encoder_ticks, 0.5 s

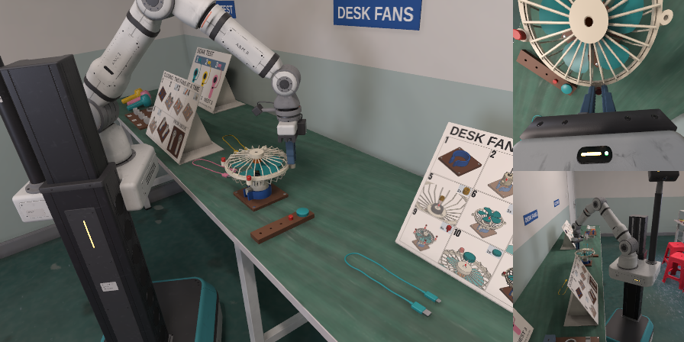R joints 103 40 93 0 47 2, -75 -566 129, 0 0 -100, 96 -27 0, 11. Torso joints 523. Base. Camera -1034 -479 603, 89 2 -46, -4 -99 -11
3223,2500,3108,2045,2584,2075,11,523,0,0,2048

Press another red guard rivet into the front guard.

3223,2518,3103,2044,2573,2075,0,522,0,0,2048
